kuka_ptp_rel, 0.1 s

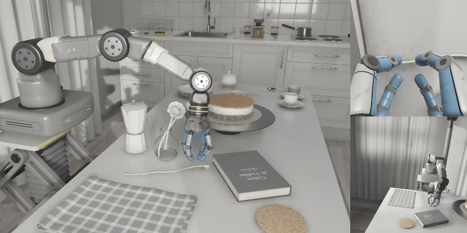R joints -9 74 45 -19 63 -144, 548 14 41, 3 -29 -96, -95 29 -12, 29, tips 0 -21 123, 21 0 123, 0 21 123, -21 0 123. Torso joints 232. Camera 741 -825 501, -28 89 -36, 96 30 0

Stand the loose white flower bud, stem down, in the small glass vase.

PTP_REL {A1 0.04, A2 0.32, A3 -0.04, A4 -0.05, A5 -0.27, A6 0.06}
GRIP(29.0)
